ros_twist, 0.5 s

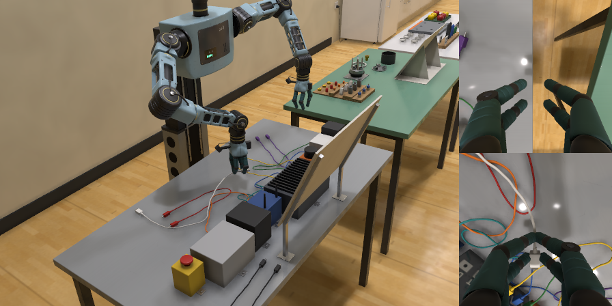R 350 -183 77, -1 -1 -100, -80 60 1, 0, tips 19 -5 130, 19 5 131, -19 12 131, -19 -15 131. L 298 418 121, 0 0 -100, -1 100 0, 25, tips 19 21 131, 19 -21 131, -19 -21 131, -19 21 131. Base. Camera 1326 -1433 1051, -55 68 -49, 79 61 -6

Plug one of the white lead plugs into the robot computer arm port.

right_twist: {linear: {x: 0.144, y: 0.054, z: -0.036}, angular: {x: -0.01, y: 0.01, z: -1.40}}
right_gripper: {position: 0.000}
right_thumb: {thumb_x: 0.000, thumb_y: 0.000, thumb_z: 0.000}
right_index: {index_x: 0.000, index_y: 0.000, index_z: 0.000}
right_middle: {middle_x: 0.000, middle_y: 0.000, middle_z: 0.000}
right_ring: {ring_x: 0.000, ring_y: 0.000, ring_z: 0.000}
left_twist: {linear: {x: 0.000, y: 0.000, z: 0.000}, angular: {x: 0.00, y: 0.00, z: 0.00}}
left_gripper: {position: 0.025}
left_thumb: {thumb_x: 0.000, thumb_y: 0.000, thumb_z: 0.000}
left_index: {index_x: 0.000, index_y: 0.000, index_z: 0.000}
left_middle: {middle_x: 0.000, middle_y: 0.000, middle_z: 0.000}
left_ring: {ring_x: 0.000, ring_y: 0.000, ring_z: 0.000}
cmd_vel: {linear: {x: 0.000, y: 0.000}, angular: {z: 0.000}}
